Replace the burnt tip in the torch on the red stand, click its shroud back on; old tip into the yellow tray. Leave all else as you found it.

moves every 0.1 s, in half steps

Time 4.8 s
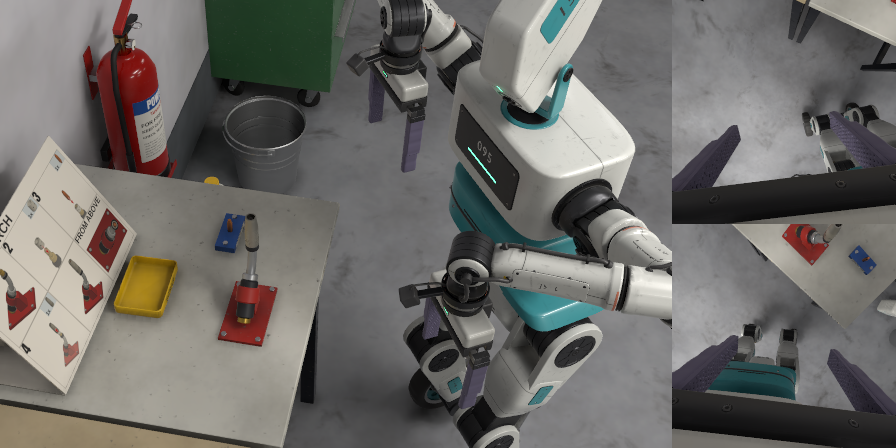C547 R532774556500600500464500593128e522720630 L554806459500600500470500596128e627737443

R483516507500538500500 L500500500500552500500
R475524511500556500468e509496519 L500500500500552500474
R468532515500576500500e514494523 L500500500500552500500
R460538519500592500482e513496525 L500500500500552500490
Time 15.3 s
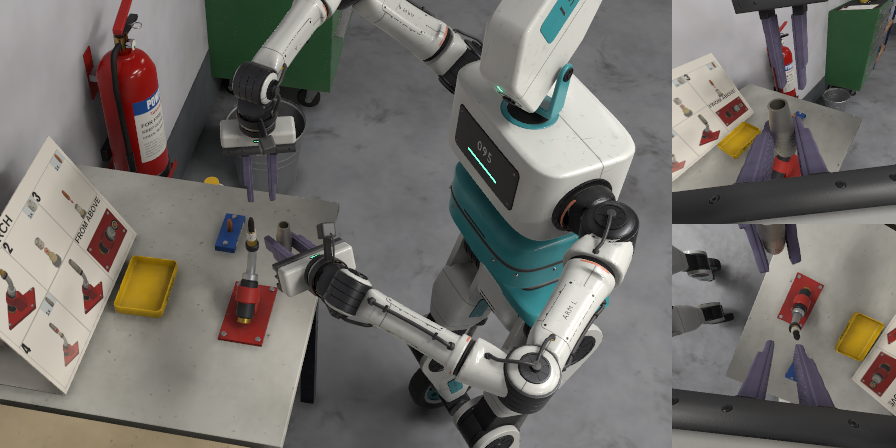C547 R473808554501600500400501491029e510732618 L482807528455542579587500550026e580788443

R473538487499516504500
R487530494499510504500
R496516499499506502500
hold
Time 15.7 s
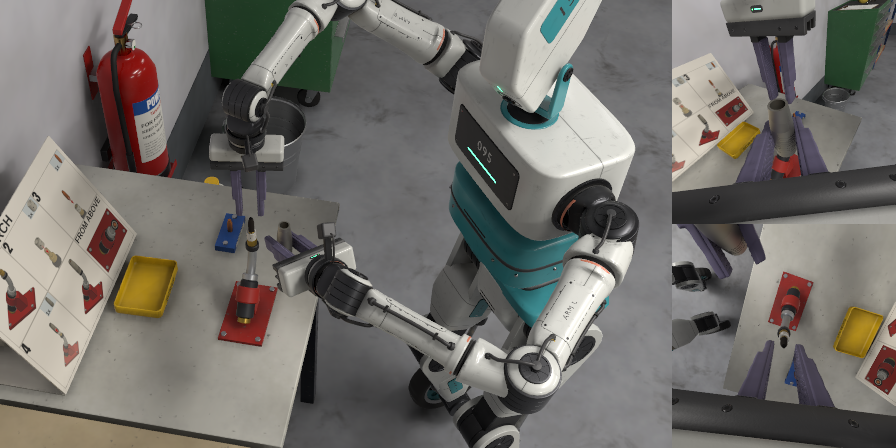C547 R469815552500600500400500500029e508734615 L483807529455542579587500550026e580788443

hold
hold
R502508501500504500500
R502518501500510500495
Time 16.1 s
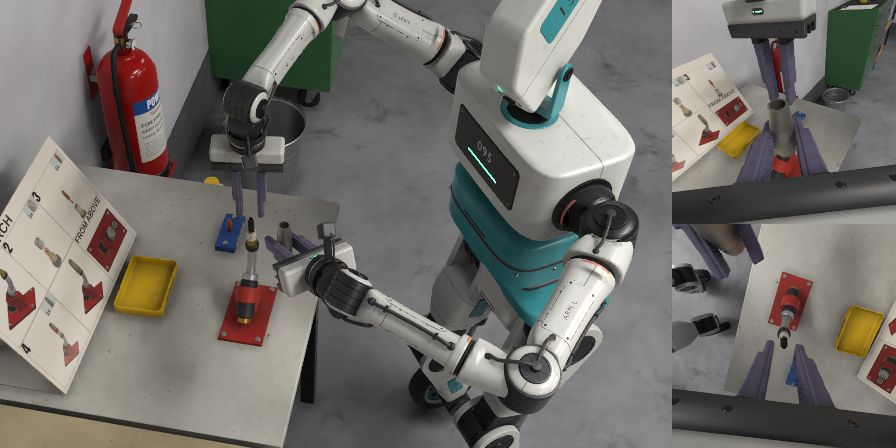C547 R469816552500600500400500503029e508734615 L483807529455542579587500550026e580788443

R499528502500518500500
R499534502500520500493
R502536501500512500500
R500534500500504500500
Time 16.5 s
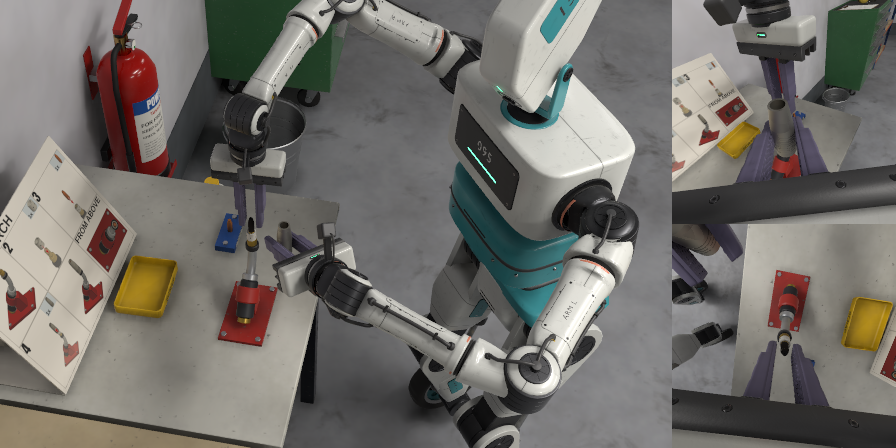C547 R469824553500600500401500514022e507736615 L482807529455542579587500550026e580788443

R500526500
R500520500
R500512500
R500506500
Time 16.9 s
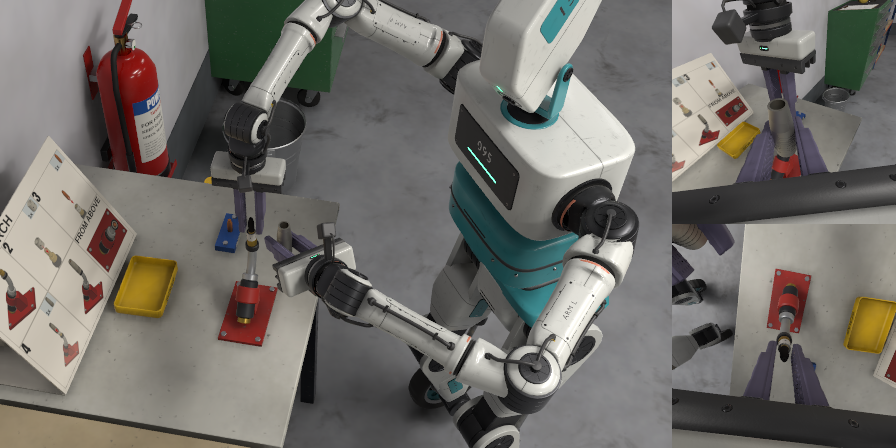C547 R469828553500600500401500514022e506738614 L482807529455542579587500550026e580788443

hold
hold
R500500500500500500478
hold
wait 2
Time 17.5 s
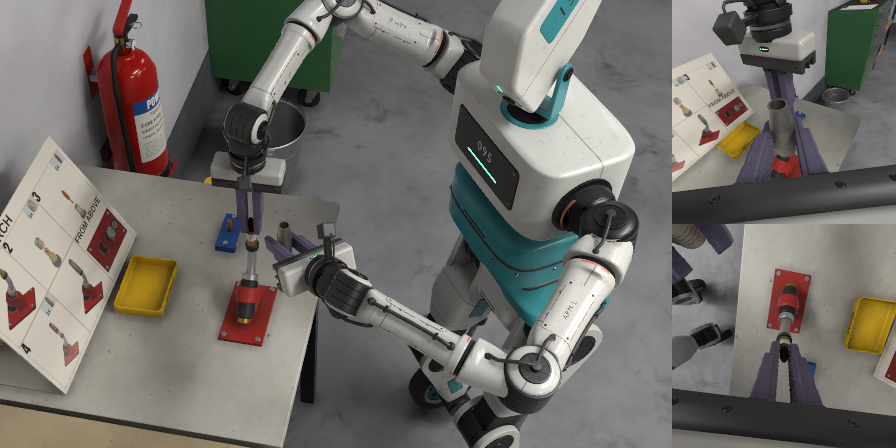C547 R469828553500600500401500514011e506738614 L482807529455542579587500550026e580788443

hold
hold
R502498501500496500500
R502498501500478500500
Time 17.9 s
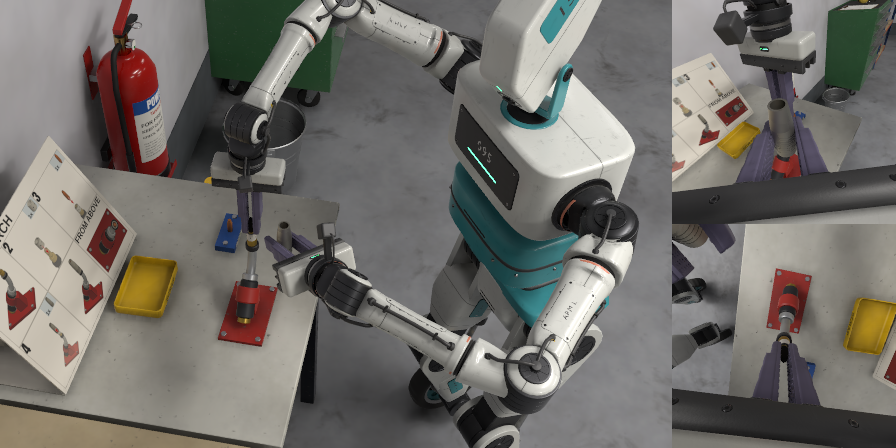C547 R469828553500600500401500510010e506738614 L482807528455542579587500550026e580788443

R503498499500452500500e486524517
R502498501500424500500
R502498501498402499500
R502498501500392500500
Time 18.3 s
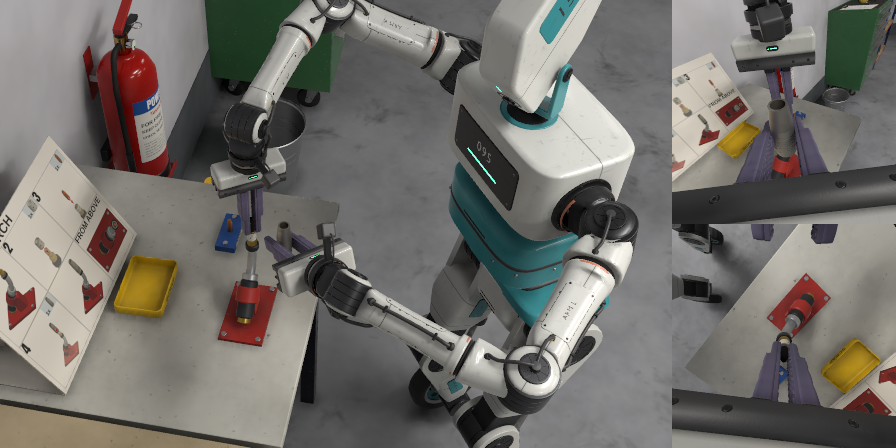C547 R469828553500600500413500450010e503743618 L482807528455542579587500550026e580788443

R503498499500392500500
R503498499498394499500
R502498501500392500500
R502498501500392500500
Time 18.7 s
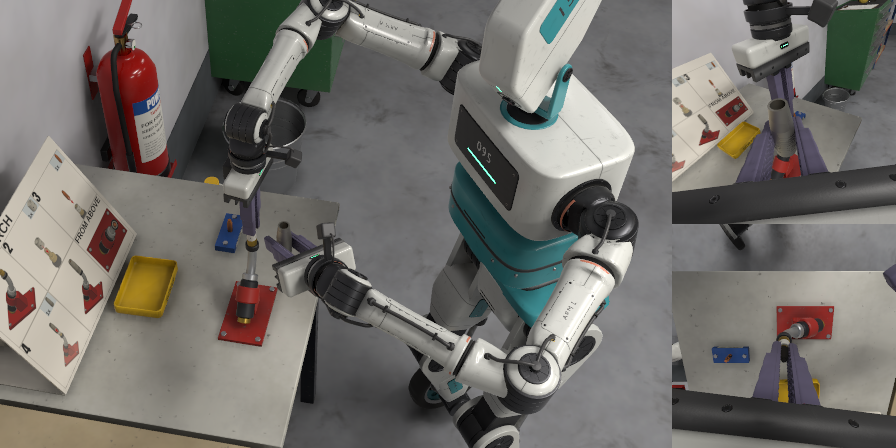C547 R469828553500600500479500402010e501748620 L482807528455542579587500550026e580788443

R502498501501392498500
R502498501500392500500e495510503
R503498499500392500500
R502498501500392500500
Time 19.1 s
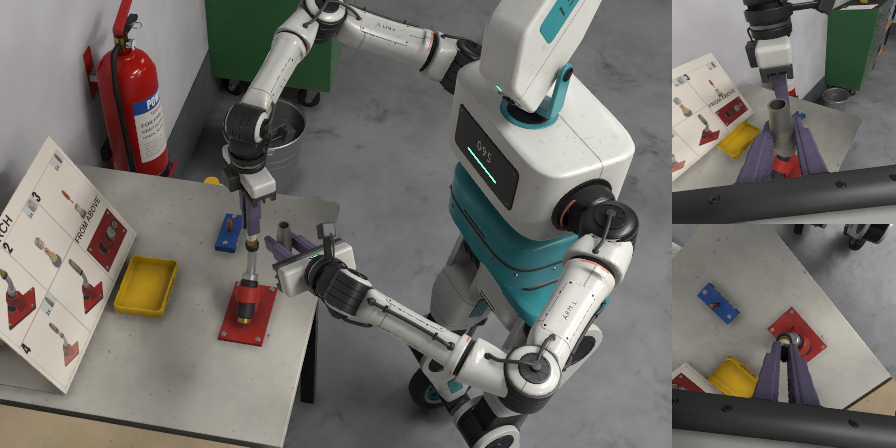C547 R469828553500600500558500419010e499751621 L482807529455542579587500550026e580788443

R502498501501392498500
R502498501500392500500
R502498501500394500500
R502498501500394500500e498506499
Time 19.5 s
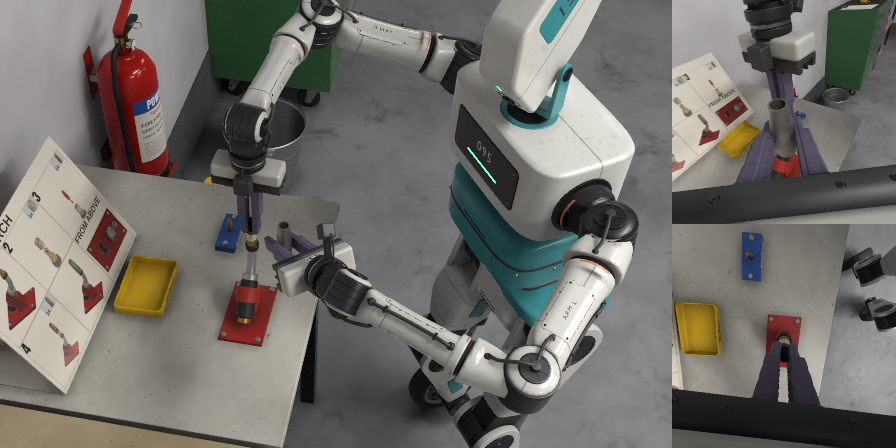C547 R469828553500600500599500487010e498755622 L482807529455542579587500550026e580788443

R502498501500392500500
R502498501502392501500
R502498501500392500500
R502498501500392500500
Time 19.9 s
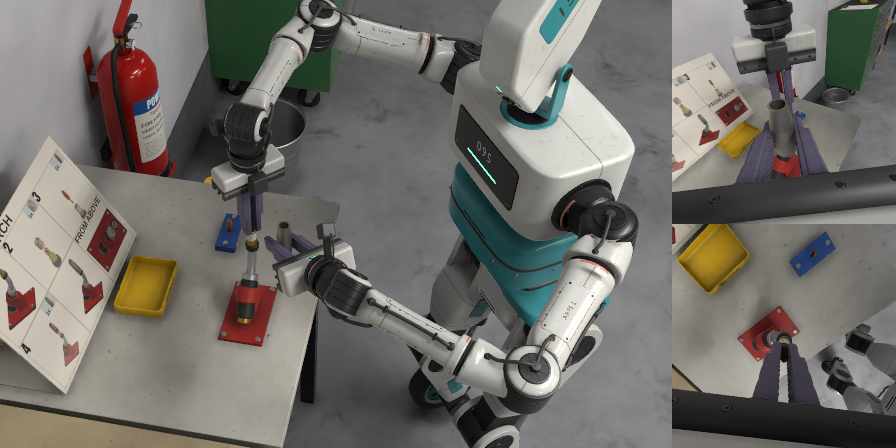C547 R469828553500600500576500565010e497757623 L482807529455542579587500550026e580788443

R502498501502392501500
R502498501500392500500e498504499
R502498501500392500500
R502498501500392500500
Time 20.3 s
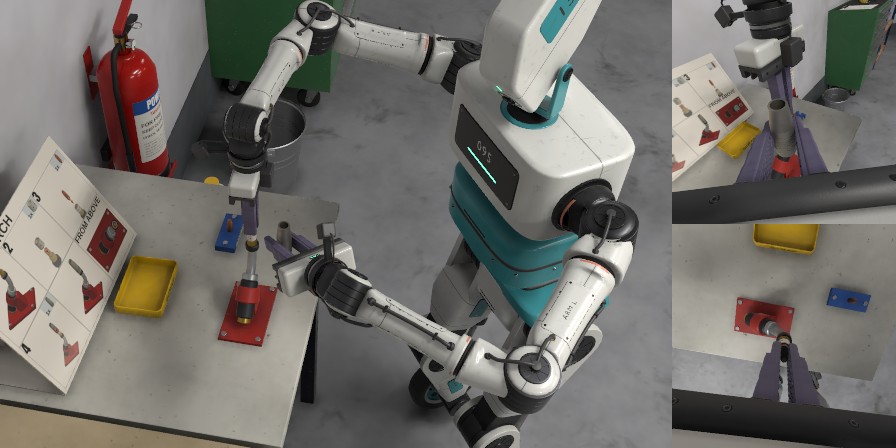C547 R469827553500600500503500600010e497759623 L482807528455542579587500550026e580788443

R502498501500392500500
R502498501500392500500
R502498501500400500500
R502498501500438500500
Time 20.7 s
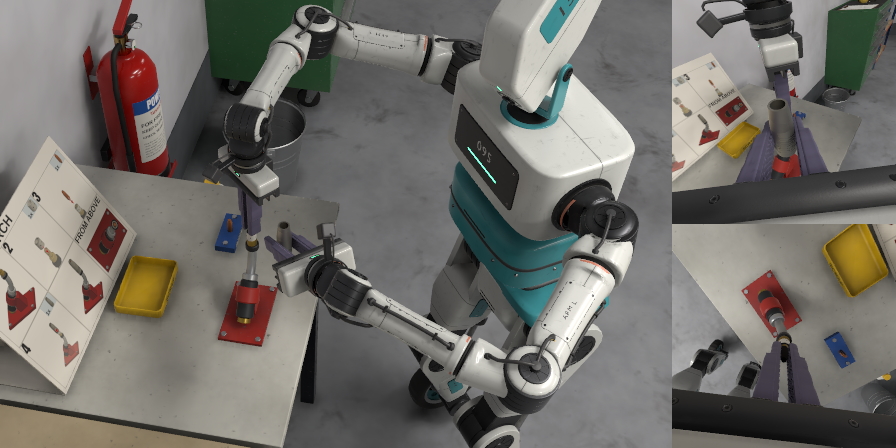C547 R469827553500600500433500574010e496762623 L482807528455542579587500550026e580788443

hold
hold
hold
R502498501500492500510e502494501
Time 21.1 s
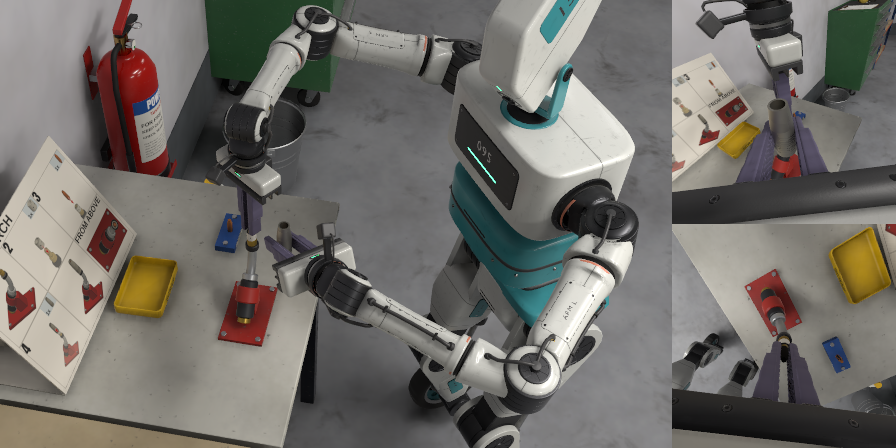C547 R469827553500600500430500571010e496762623 L482807528455542579587500550026e580788443

R502498501500490500500e502494501
R502498501500534500500e501494498
R502498501500584500500
R500498500500606500500
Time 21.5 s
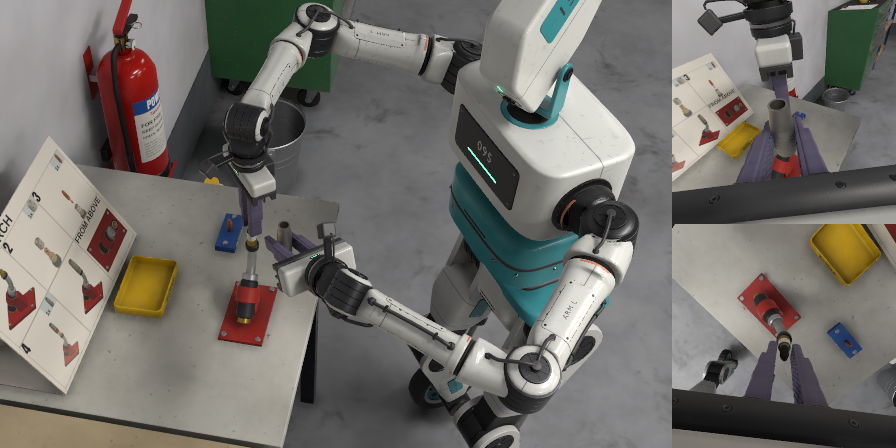C547 R469827553500600500461500592020e496761623 L483807529455542579587500550026e580788443

R500500500500608500500
R500500500500608500500e503486497
R500500500500608500500
R501500498500608500500
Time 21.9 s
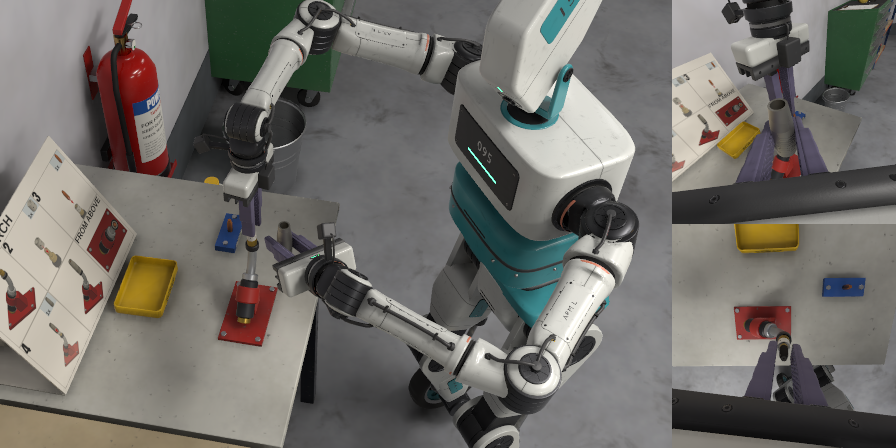C547 R469827553500600500542500591020e497758622 L483807529455542579587500550026e580788443

R500500500500608500500
R500500500500608500500
R500500500500608500500e504484499
R500500500500606500500
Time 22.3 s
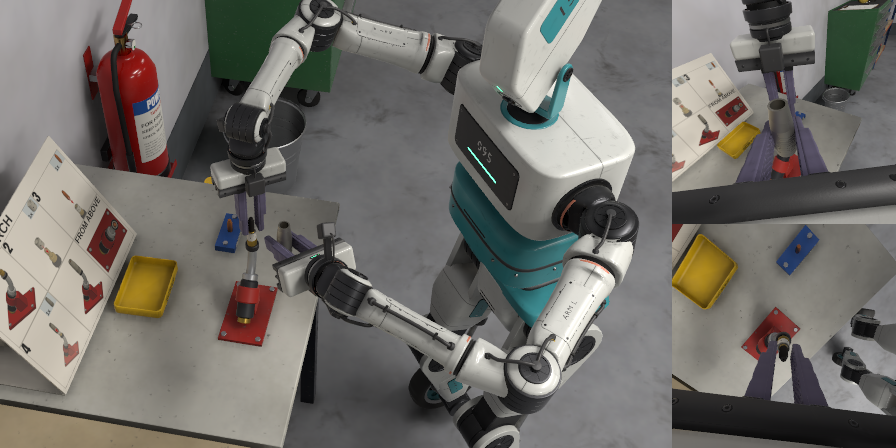C547 R469827553500600500595500530020e498756622 L482807529455542579587500550026e580788443

R500500500500606500500
R500502500499608502500
R500500500499608502500
R500498500500608500500e507482498
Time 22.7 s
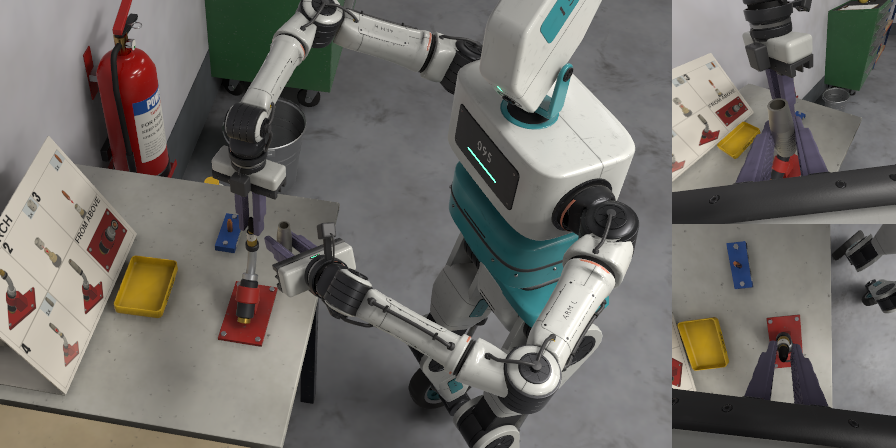C547 R469827553500600500587500450020e498754622 L482807529455542579587500550026e580788443

R500500500500608500500
R500500500500608500500
R500500500500608500500
R500500500500608500500e508480494
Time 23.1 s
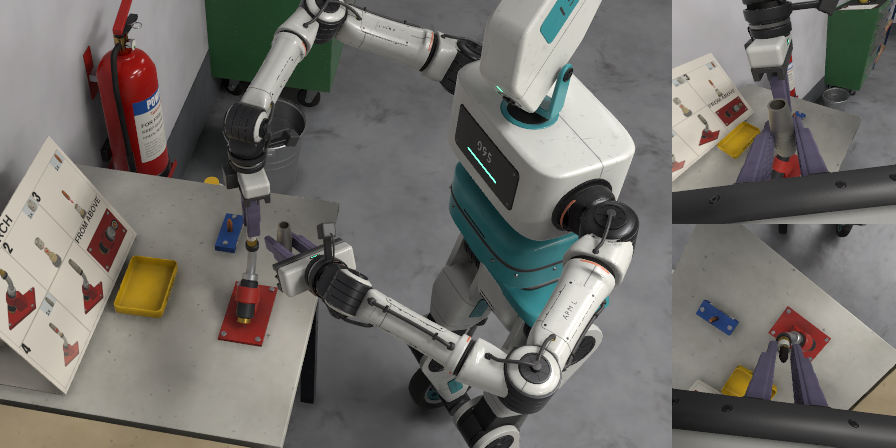C547 R469827553500600500521500402020e499751621 L482807529455542579587500550026e580788443

R500500500500606500500
R500498500500606500500
R500500500500608500500
R500500500500608500500
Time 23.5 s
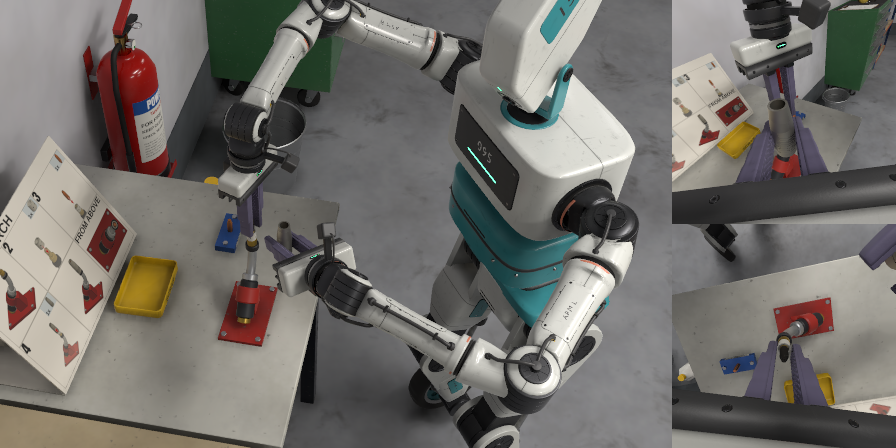C547 R469828553500600500442500418020e501747619 L482807529455542579587500550026e580788443

R500500500500602500480
R500500500500572500500
R502500501500530500500
R500500500500468500500
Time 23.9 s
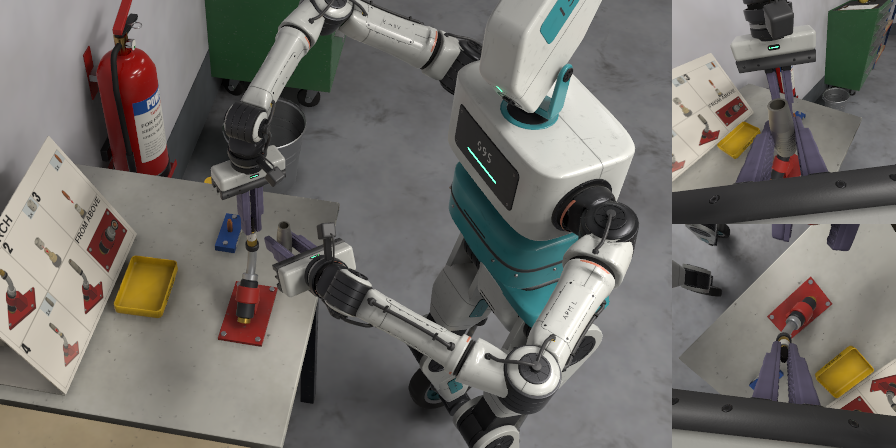C547 R469827553500600500416500447010e502745619 L482807528455542579587500550026e580788443

R502500501500416500500e495510503
R500500500500396500500
R500500500500392500500
R500500500500392500500
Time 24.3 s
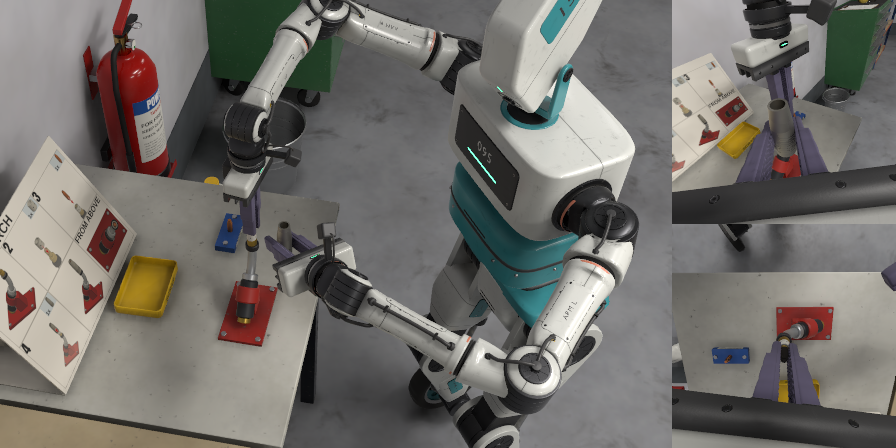C547 R469827553500600500479500402010e501748620 L483807529455542579587500550026e580788443

R500500500500392500500
R500498500500392500500
R500498500500392500500e496510505
R500498500500392500500
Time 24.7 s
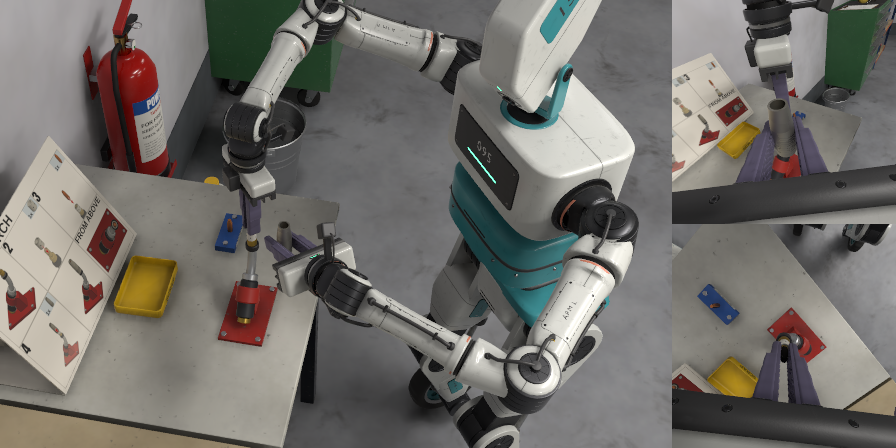C547 R469827553500600500558500419010e499751621 L482807529455542579587500550026e580788443

R501498498500392500500
R501498498498392499500
R501498498498392499500
R501498498500392500500e499506502
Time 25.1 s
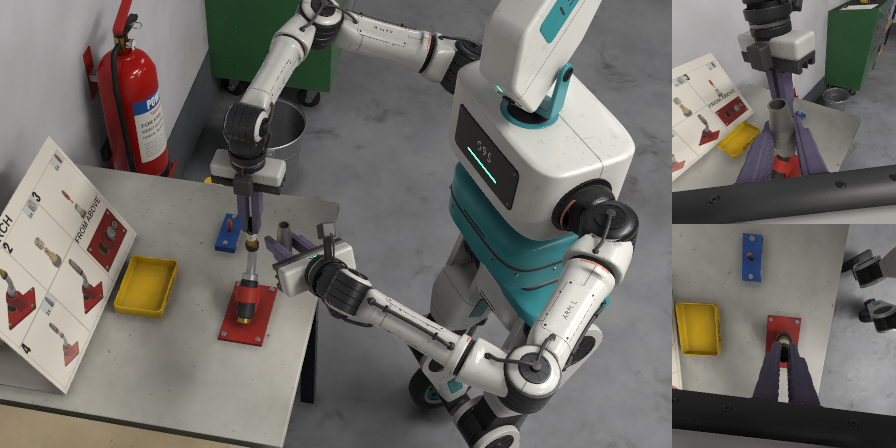C547 R469827553500600500599500488010e498755622 L482807529455542579587500550026e580788443

R501498498498394499500
R501498498498392499500
R503498499500392500500
R503498499500392500500
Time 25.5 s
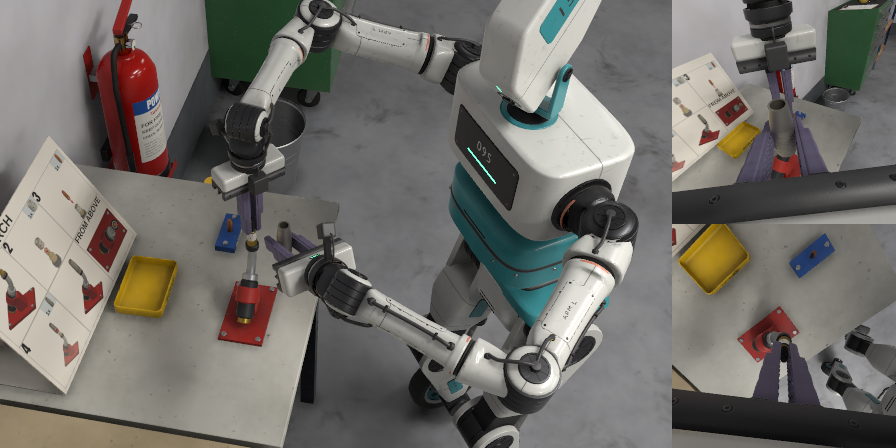C547 R469827553500600500576500565010e497757622 L482807529455542579587500550026e580788443

R503498499500392500500e497506501
R503498499500392500500
R503498499501392498500
R503498499501392498500
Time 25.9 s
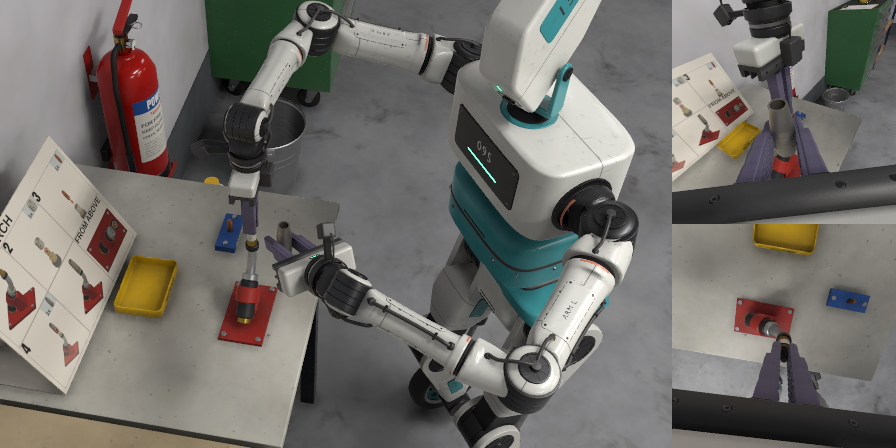C547 R468827553500600500503500600010e497759622 L482807529455542579587500550026e580788443

R503498499500392500500
R503498499500392500500e500502500
R502498501501400498500
R502498501500438500500
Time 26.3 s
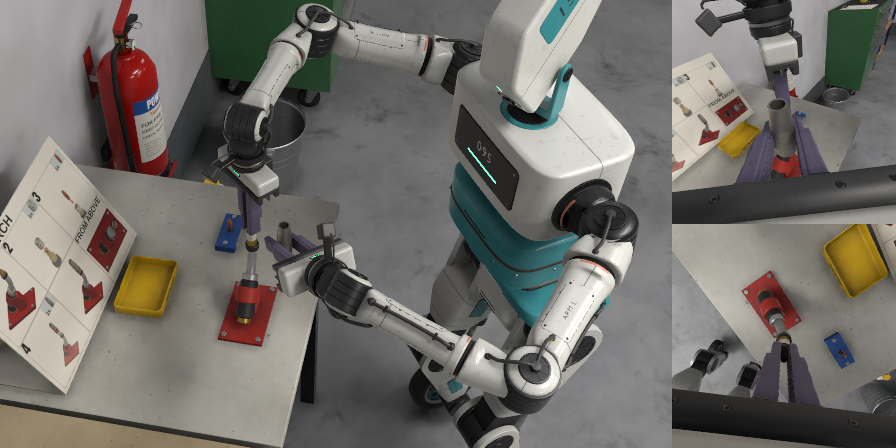C547 R469827553500600500433500574010e496761622 L482807528455542579587500550026e580788443

R502498501500480500500
hold
hold
R502498501500490500510
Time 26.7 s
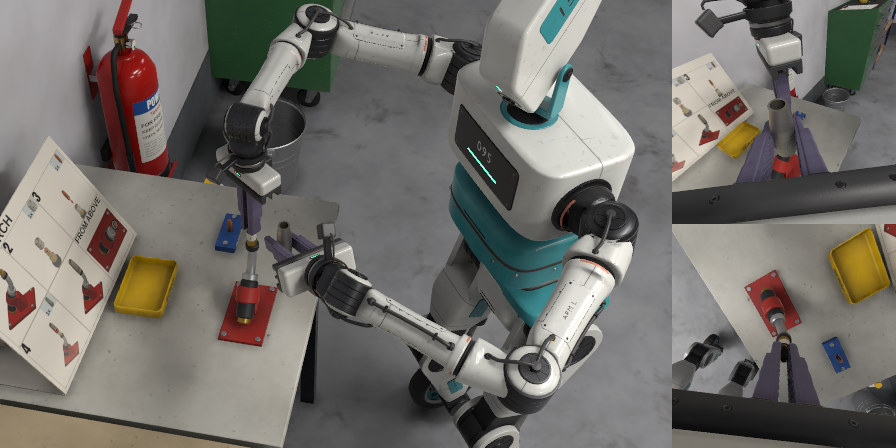C547 R469827553500600500430500571010e496761623 L482807529455542579587500550026e580788443

hold
R502498501501534498500
R502498501501582498500
R500500500500604500500
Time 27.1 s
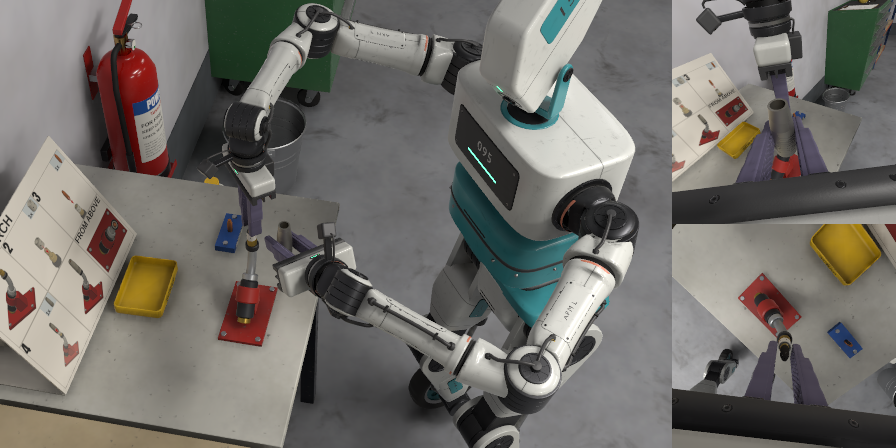C547 R469827553500600500461500592020e496761622 L483807529455542579587500550026e580788443

R500502500500608500500
R500500500500608500500e504486501
R500500500500608500500
R500500500500608500500
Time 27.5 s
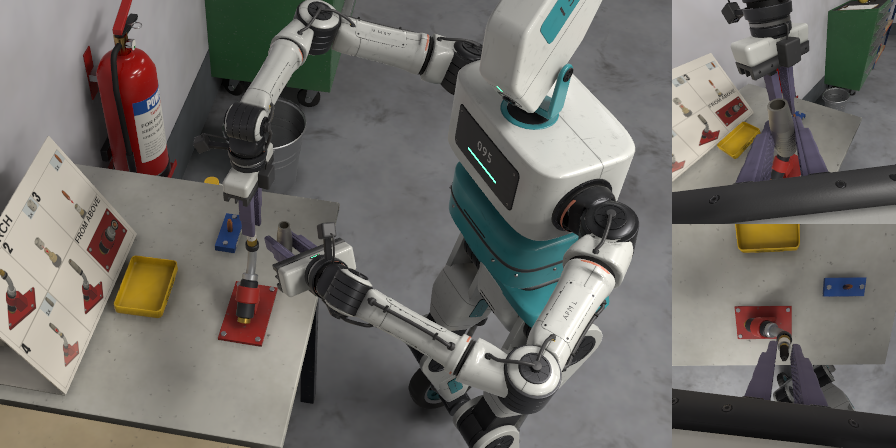C547 R469827553500600500542500591020e497759622 L483807529455542579587500550026e580788443

R499500502500608500500
R500498500500608500500e504486499
R500500500500608500500
R500500500500608500500
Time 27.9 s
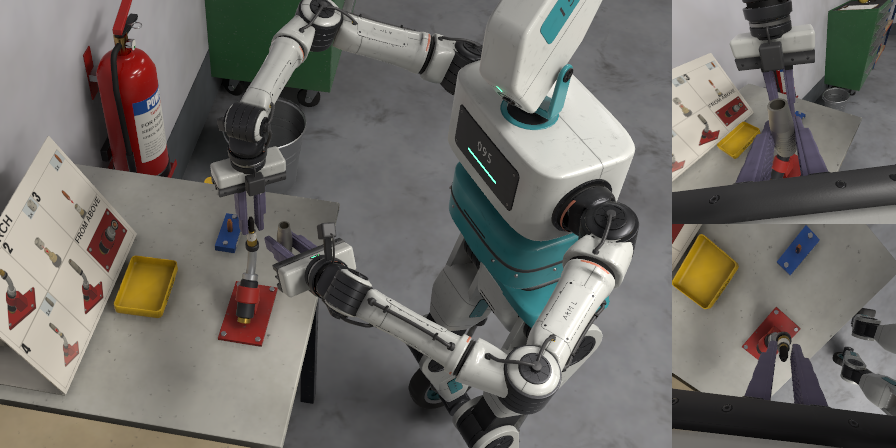C547 R469827553500600500595500530020e498756622 L483807529455542579587500550026e580788443

R500500500500608500500
R500500500500606500500e505484497
R500500500500606500500
R501498498500608500500
